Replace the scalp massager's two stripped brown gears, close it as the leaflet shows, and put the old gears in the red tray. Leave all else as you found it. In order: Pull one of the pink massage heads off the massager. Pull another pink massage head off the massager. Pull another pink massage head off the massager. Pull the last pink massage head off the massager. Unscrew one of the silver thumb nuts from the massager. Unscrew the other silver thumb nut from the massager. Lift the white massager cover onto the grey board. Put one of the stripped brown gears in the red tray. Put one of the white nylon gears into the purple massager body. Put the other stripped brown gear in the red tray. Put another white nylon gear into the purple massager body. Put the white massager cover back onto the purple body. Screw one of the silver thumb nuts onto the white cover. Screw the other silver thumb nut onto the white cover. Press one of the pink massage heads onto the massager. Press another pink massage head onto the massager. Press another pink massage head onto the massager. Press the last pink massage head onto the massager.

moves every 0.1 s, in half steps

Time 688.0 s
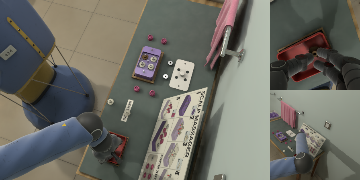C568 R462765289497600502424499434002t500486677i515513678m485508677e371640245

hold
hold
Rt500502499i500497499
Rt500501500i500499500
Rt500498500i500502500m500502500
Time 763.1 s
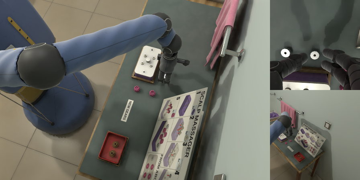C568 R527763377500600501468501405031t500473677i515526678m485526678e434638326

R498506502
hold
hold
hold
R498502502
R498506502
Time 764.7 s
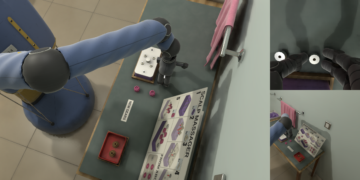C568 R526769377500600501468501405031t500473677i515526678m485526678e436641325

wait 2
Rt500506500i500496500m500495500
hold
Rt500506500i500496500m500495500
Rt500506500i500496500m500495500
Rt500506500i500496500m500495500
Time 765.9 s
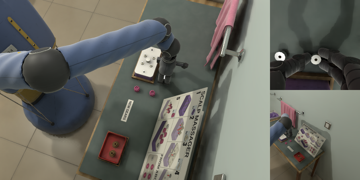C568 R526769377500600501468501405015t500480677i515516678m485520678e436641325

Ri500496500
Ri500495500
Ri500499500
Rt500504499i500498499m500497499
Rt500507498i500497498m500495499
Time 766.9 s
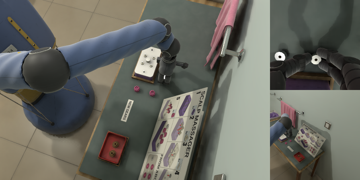C568 R526769377500600501468501405012t500482676i515513677m485519678e436641325

R498496502
R498494502
R498492500
hold
R498494502
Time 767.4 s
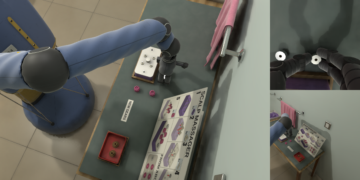C568 R526769377500600501468501405012t500482676i515513677m485519678e435641325

R498490502
R500486502
R500484502
R498480502
R498476502
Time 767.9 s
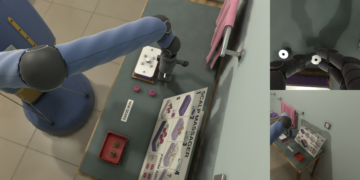C568 R526766378500600501468501405012t500482676i515513677m485519678e435639325

R498472500
R500470500
R500466502500498500500
R498464502500488500500
R497464503500478500500
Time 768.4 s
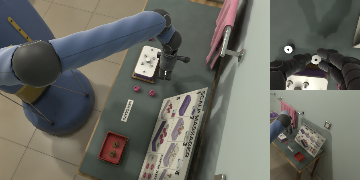C568 R526757377500600501474501404012t500482676i515513677m485519678e432634326

R492466502500470500500
R486470503500464500500e485468518
R479476505498462500500t500506498i500496499m500494498
R473478506500462500500t500507498i500495499
R469486507500462500500t500508497i500494498m500493497
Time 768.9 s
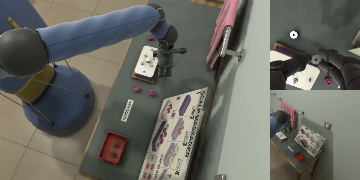C568 R521751378500600501506501400011t500482676i515513678m485518678e427625329

R468494505500462500500
R466496505500460502500t500508497
R466496505500460502500
R469496507500462500500
R467496507500462500500
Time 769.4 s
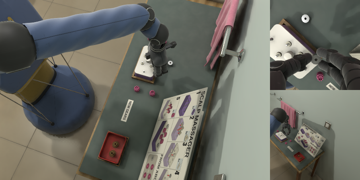C568 R513750379500600501541501409011t500482676i515513678m485518678e422618329

R467496507500462500500
R466496505500462502500
R466496505500462502500
R466498505500462500500
R469498507500464500500
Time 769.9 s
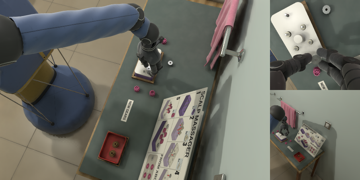C568 R504750380499600500570501429011t500482676i515512678m485518678e417612329

R473498506500470500500
R477502505500482502500
R483506506t500507497i500495498m500494498
R491508504500498500500t500505498i500496499m500495499
R497508503
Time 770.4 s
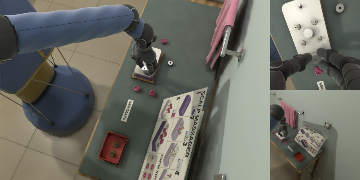C568 R500752381499600500578501438011t500482676i515513678m485518678e415610329

R498506502
hold
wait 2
R498500500
R496500501
R496502501
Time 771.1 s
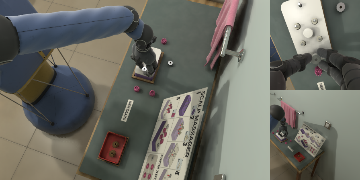C568 R500753381499600500578501438011t500482676i515513678m485518678e416610329

hold
R498502500
hold
hold
R498498502
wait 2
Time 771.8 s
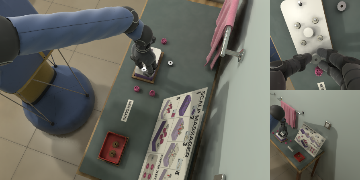C568 R499754381499600500578501438011t500482676i515513678m485518678e416611328

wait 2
R498500502
hold
R498502502
hold
R498502502
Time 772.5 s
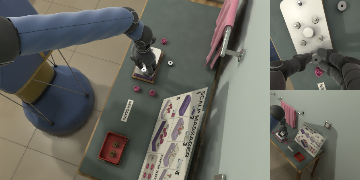C568 R499755381499600500578501438011t500482676i515513678m485518678e416611328

R498502502
hold
R498500502
R498500502
R500502502
hold
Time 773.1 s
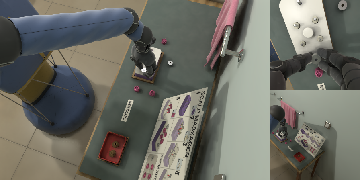C568 R499755381499600500578501438011t500482676i515513678m485518678e417611328

R498500502
R498500502
hold
R498502502
R498498502t500507498i500495498m500494498
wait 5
R500498502500522500500t500505498i500496499
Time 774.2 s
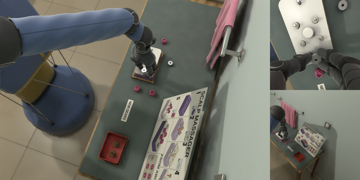C568 R499756381499600500578501438011t500482677i515512678m485518678e417612328

R500500502500548500500
R500500502500574500500
R502500500500594500500t500506498
R502500500500604500500t500507497i500495498m500493497
R502500500500608500500t500508497
